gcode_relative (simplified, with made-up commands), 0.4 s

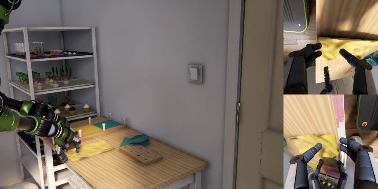R 349 -73 823, 35 23 -91, -93 16 -32, 45, tips 0 -32 146, 12 31 146, -12 31 146. L 381 15 826, 25 -26 -93, 97 11 23, 45, tips 0 32 145, 12 -31 147, -12 -31 147. Base. Camera -134 -1303 1383, 59 78 -21, 80 -60 -3

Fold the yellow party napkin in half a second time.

T1 G91 G1 X1.9 Y6.0 Z-2.1 A0.0 B0.0 C0.0 S45.0
T2 G91 G1 X-9.3 Y-0.7 Z-4.4 A0.1 B-2.0 C0.2 S45.9
